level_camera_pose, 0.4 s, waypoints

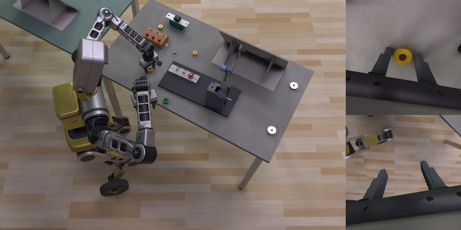R -145 1492 772, 0 100 0, 96 0 29, 66. L -160 1812 1209, 0 100 0, -77 0 -64, 46. Base. Camera 1826, -1 90 44, 100 1 0
R464873443500600500596500529066 L460953552500600500423500436046 B500500500

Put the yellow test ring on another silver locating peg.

L460951552500600500423500436024
